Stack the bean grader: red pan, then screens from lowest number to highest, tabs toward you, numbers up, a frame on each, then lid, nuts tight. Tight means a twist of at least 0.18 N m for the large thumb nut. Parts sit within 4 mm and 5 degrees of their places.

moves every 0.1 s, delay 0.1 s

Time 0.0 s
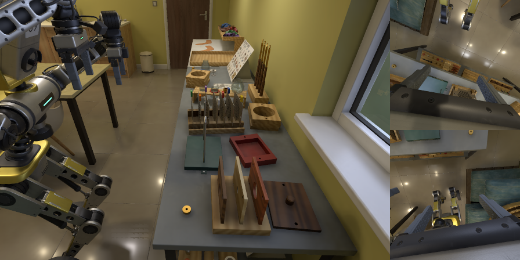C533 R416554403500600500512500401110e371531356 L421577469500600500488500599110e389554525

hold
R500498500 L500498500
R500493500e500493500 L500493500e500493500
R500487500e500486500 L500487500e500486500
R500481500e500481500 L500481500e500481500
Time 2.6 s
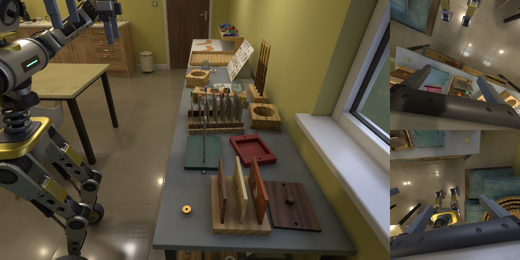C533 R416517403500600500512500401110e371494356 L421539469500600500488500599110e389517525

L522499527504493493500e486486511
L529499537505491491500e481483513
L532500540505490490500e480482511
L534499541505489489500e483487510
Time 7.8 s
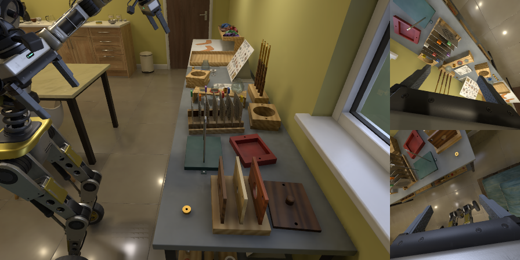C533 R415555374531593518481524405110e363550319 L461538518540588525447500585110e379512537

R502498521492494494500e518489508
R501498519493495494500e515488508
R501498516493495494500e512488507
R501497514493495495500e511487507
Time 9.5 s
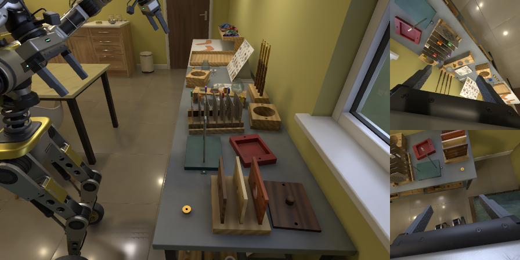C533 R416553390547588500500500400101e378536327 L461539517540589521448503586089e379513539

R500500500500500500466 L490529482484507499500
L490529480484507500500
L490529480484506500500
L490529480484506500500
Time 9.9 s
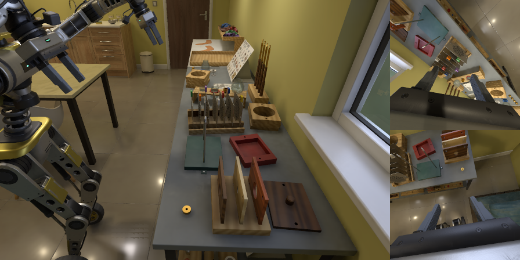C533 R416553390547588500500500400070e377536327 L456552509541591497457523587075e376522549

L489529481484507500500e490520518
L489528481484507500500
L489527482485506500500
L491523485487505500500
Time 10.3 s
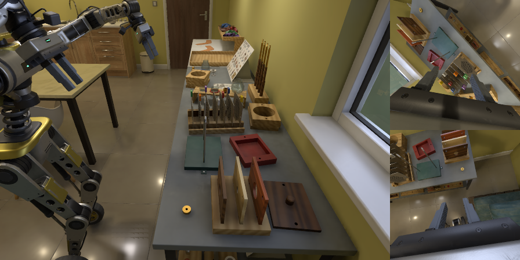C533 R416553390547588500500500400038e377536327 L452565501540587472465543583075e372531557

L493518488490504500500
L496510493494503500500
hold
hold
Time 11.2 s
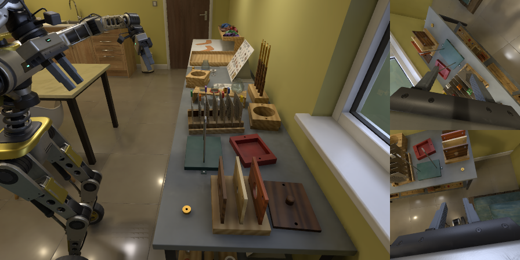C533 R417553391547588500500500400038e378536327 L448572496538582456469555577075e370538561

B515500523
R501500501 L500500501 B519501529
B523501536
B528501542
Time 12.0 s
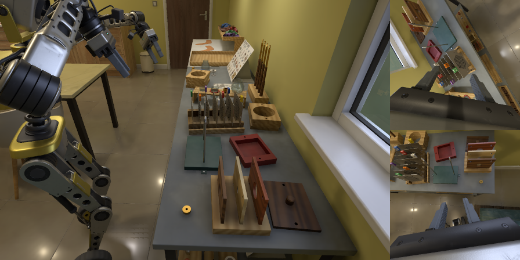C533 R447553418546588511522500403038e420536345 L454572528546582466453555569075e363538572

L500501501 B544502567
L500501501500499500500 B546503570
B549504574
L500500501 B551504577
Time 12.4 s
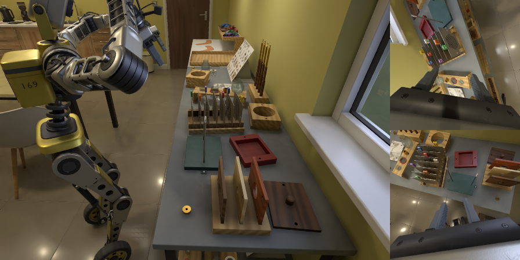C533 R469553448542588520542500409038e456536371 L453572557553582477439555557075e355538582

R500500501500499500500 B552504580
B553504582
L499500500 B554504583
B555504584
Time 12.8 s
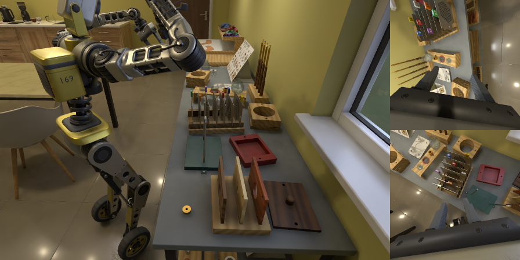C533 R485553489536588530563500423038e492536410 L444572591557582490427555541075e343538591

B556504585
B556504585
B555505584
B554505583
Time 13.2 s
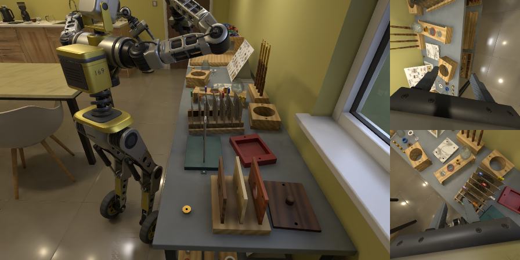C533 R492553535527588538581500441038e518536460 L426572623557582505419555521075e328538597

B553504581
B551503579
B550503577
B548503574
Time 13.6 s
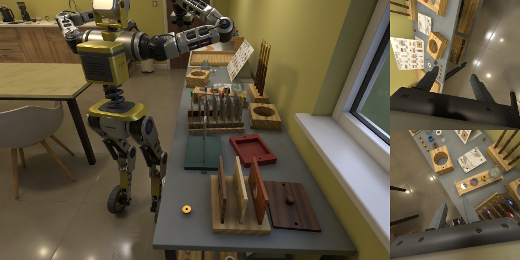C533 R487553579517588543593500463038e531536513 L402572648554582519417555501075e313538599

B546503570
B543503565
B540503561
B536502556
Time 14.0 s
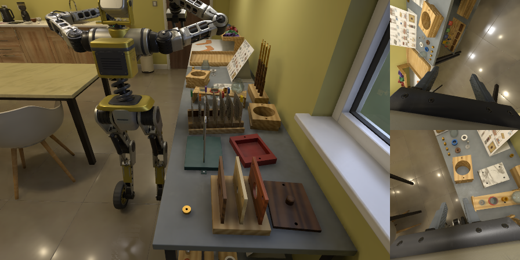C533 R474553614508588546599500483038e531536560 L376572664549582530418555483075e300538598

B533501551
B530501545
R501500499 L501499500 B526501540
B522501534
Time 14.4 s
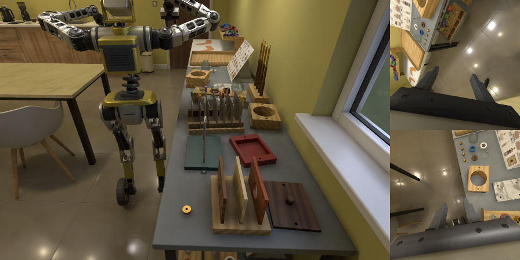C533 R461553638501588547600500498038e524536594 L357572673545582537422555471075e290538595

B518500527
L501500499 B513500520
L501500500 B509500514
R501499499500501500500 L501500500500501500500 B505500508
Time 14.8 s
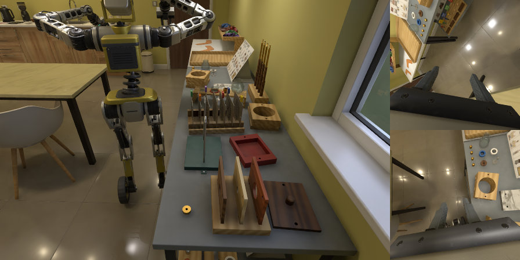C533 R453553649497588547600500505038e519536612 L347572676542582540424555465075e285538594

B502500501
B500500493
B499500486
B500500480
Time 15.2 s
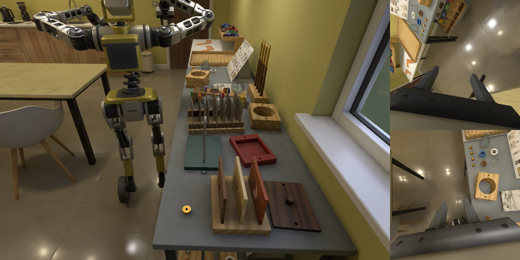C533 R454553649498588547600500504038e518536614 L347572677542582539424555467075e285538594

B500500473
R500501500 B500500466
L501500500 B500500460
R501500499 B501500454
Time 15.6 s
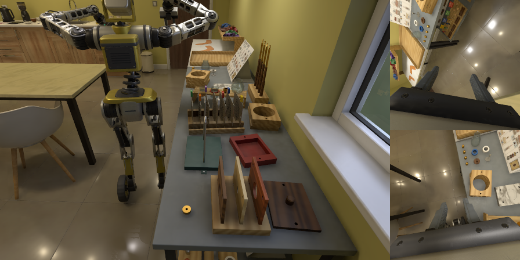C533 R462553644502588547600500495038e523536605 L358572681546582535421555473075e289538604

B500500448
B500500442
L501499500 B500500438
B500500433
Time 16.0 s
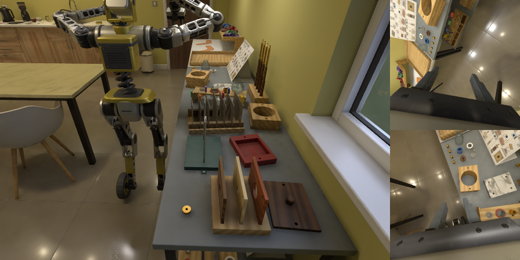C533 R476553633510588546598500479038e529536586 L380572687551582527418555487075e298538621

B500500429
B500500425
R501500499 B500500423
B500500420
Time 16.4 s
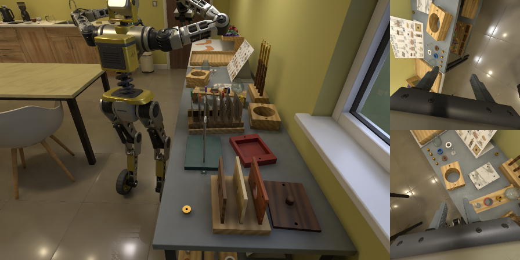C533 R492553616519588542591500458038e533536559 L410572689555582516417555505075e315538642

B500500418
B500500416
L500500499 B500500416
B500500416
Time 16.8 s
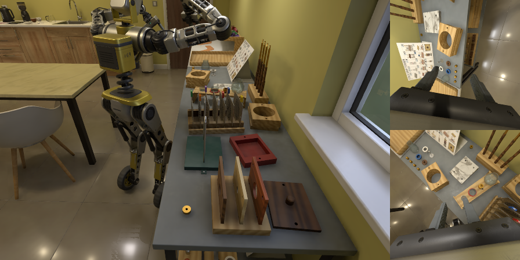C533 R504553592529588536578500437038e530536526 L443572684558582501421555525075e339538662

L500500500 B500500416
B500500417
B500500419
B500500421
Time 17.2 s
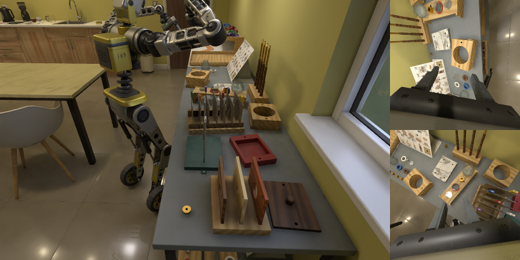C533 R511553566538588528559500419038e519536495 L475572670556582487430555544075e369538675

B500500424
B500500427
B500500431
B500500435
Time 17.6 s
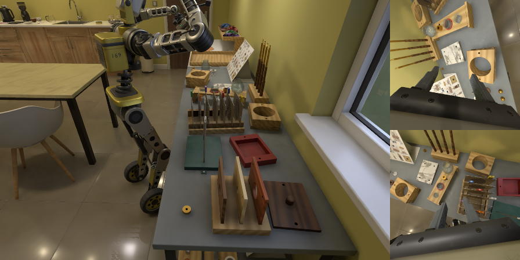C533 R511553541543588519539500408038e503536470 L499572651552582475441555559075e397538680

R500500501 B500500440
B500500445
B500500451
L499500501 B500500457
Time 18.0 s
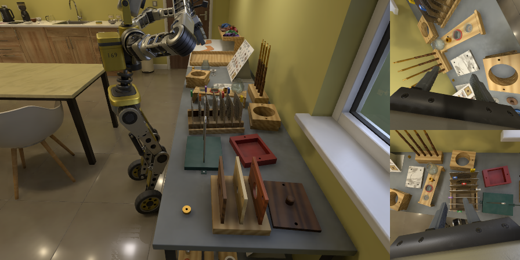C533 R507553523546588511523500403038e486536454 L515572632546582466453555569075e421538679

B500500463
B500500470
B500500476
R500500501 B500500483
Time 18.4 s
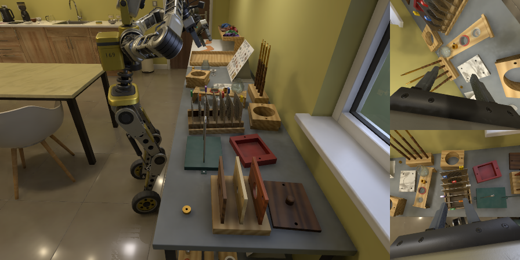C533 R503553512546588506512500401038e474536445 L522572621542582461460555573075e435538676

L499500501 B500500490
hold
L500500501
hold
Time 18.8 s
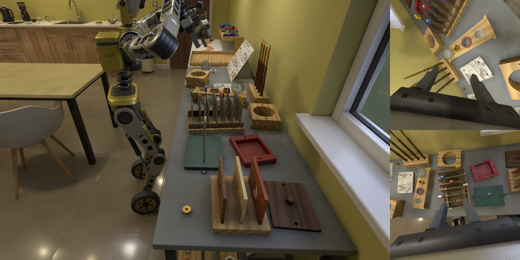C533 R502553510546588505510500400038e470536443 L523572618542582460462555574075e439538675

hold
R510494488498495501500
R521489475495491503500
R529492465493488503500
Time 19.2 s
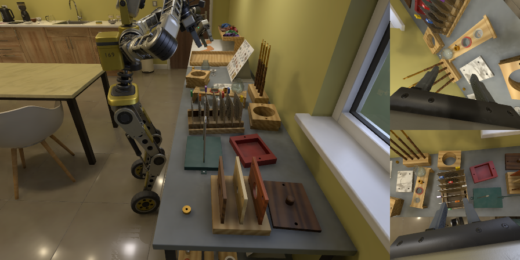C533 R505551506545589505515498401038e469537442 L523572618542582460462555574075e439538675

R532496461493487503500
R533499459493486504500
R533500459493486504500
R534500460493486503500
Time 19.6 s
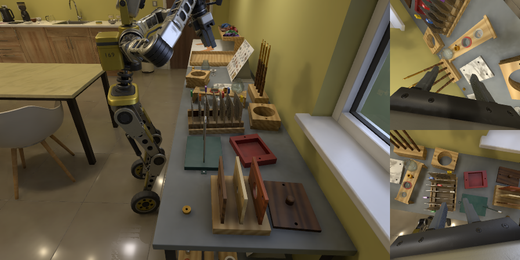C533 R518549489538592504534490407038e466541439 L524572618542582460462555574075e439538675

R534500459493486503500
R534500459494486503500
R534501459494486503500e507496505
R533503460494485503500e509493507
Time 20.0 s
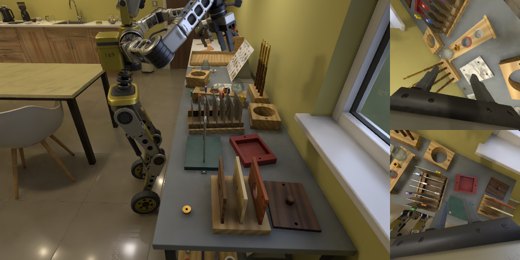C533 R532549472532595504554485417038e467543439 L524572618542582460462555574075e439538675

R532506460494485503500
R531515462494485503500
R528525466495485503500
R521537475495486503500
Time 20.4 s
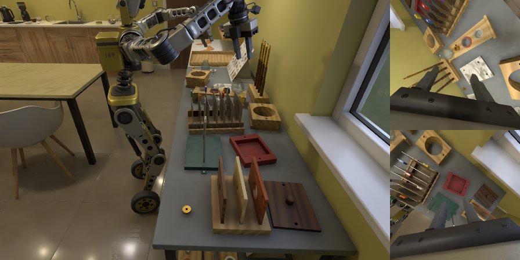C533 R546554455526597503572483433038e471541443 L524572618542582460462555574075e439538675

R513546484495486503500
R506551491495485503500
R501552496496485504500
R499552499497485504500
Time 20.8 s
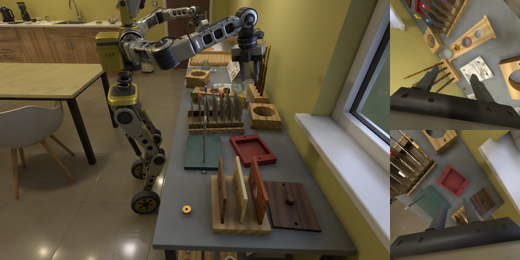C533 R550574448520598502586484452038e473546443 L524572618542582460462555574075e439538675

R499552500497485504500e497510497
R499553500497485504500e498509498
R499553499497485504500
R499553499498485504500
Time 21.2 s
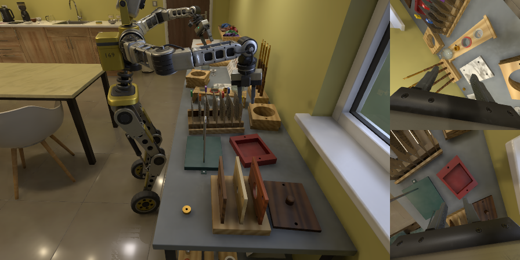C533 R550597448513599501596488473038e471551441 L524572618542582460462555574075e439538675

R499553500498485504500
R499552500498485504500
R498552500499485504500
R498553500499485504500
